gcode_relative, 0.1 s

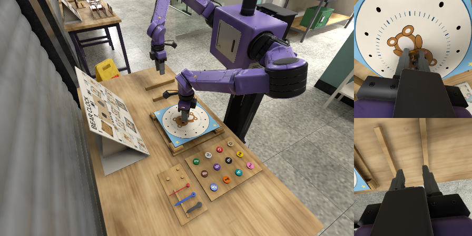R 459 -108 134, 0 1 -100, 17 -99 -1, 40. L 424 211 52, 0 0 -100, 57 82 0, 19. Base. Camera 636 738 646, -21 -65 -73, -95 32 -2

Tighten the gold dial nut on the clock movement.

T2 G91 G1 X-0.3 Y0.4 Z0.5 A0.1 B-0.1 C-8.1 S13.0
